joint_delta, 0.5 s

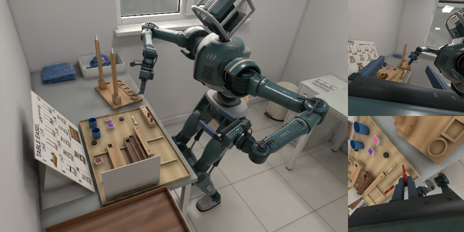R joints 89 59 -93 133 -108 68 -71, 393 -151 119, 31 25 -92, -47 -80 -37, 10. L joints 87 114 -99 108 8 78 -104, 302 380 303, 34 -93 14, -94 -35 0, 110. Torso joints 357. Base. Camera 779 981 876, -37 -70 -61, -90 42 6

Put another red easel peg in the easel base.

R504525479545408515430490 B500500500
